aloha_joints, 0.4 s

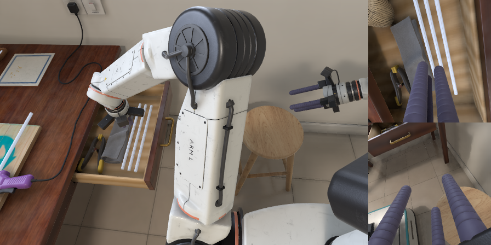R joints 121 54 48 113 -3 -37 -101, 562 -56 762, 7 86 -51, 90 17 41, 59. L joints 151 -8 -50 123 64 -46 108, 446 527 755, 21 11 -97, -3 -99 -12, 14. Torso joints 460. Camera -5 210 1460, 55 13 -83, 12 -99 -8
[2.634, -0.134, -0.865, 2.147, 1.111, -0.800, 1.885, 0.12, 2.118, 0.940, 0.832, 1.975, -0.051, -0.654, -1.763, 0.51, 0.460]

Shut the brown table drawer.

[2.627, -0.221, -0.797, 2.133, 1.056, -0.898, 2.108, 0.12, 2.119, 0.941, 0.831, 1.976, -0.051, -0.654, -1.763, 0.51, 0.460]
